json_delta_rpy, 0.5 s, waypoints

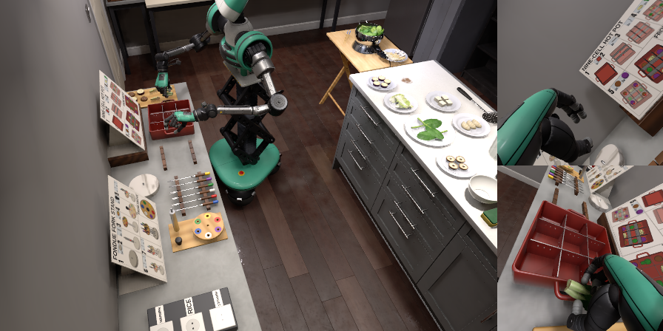R 441 -112 99, -10 5 -99, 53 85 -1, 17, tips 17 25 106, 17 68 107, 6 44 64, -10 42 58, -22 41 52. L 541 348 234, 67 1 -74, -70 34 -63, 31, tips 15 -24 124, 23 -70 125, 6 -70 125, -10 -40 66, -22 -38 59. Base. Camera 768 1719 1435, -29 -61 -74, -90 43 0

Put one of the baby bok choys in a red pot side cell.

{"right": {"position": {"x": 43.7, "y": 199.7, "z": -5.2}, "rotation": {"roll": 2.6, "pitch": 12.1, "yaw": -23.8}, "grip": 0.02, "thumb": {"thumb_x": -0.1, "thumb_y": 2.8, "thumb_z": -1.2}, "index": {"index_x": 0.8, "index_y": -4.8, "index_z": -1.8}, "middle": {"middle_x": 0.0, "middle_y": 0.0, "middle_z": -0.1}, "ring": {"ring_x": -0.1, "ring_y": 0.1, "ring_z": -0.2}, "little": {"little_x": 0.5, "little_y": -0.4, "little_z": 0.1}}, "left": {"position": {"x": 0.0, "y": 0.1, "z": 0.0}, "thumb": {"thumb_x": 0.0, "thumb_y": -0.2, "thumb_z": 0.0}, "index": {"index_x": 0.0, "index_y": 0.2, "index_z": 0.0}, "middle": {"middle_x": 0.0, "middle_y": 0.7, "middle_z": -0.1}, "ring": {"ring_x": -0.1, "ring_y": -0.1, "ring_z": -0.5}, "little": {"little_x": 0.2, "little_y": 0.0, "little_z": 0.0}}}
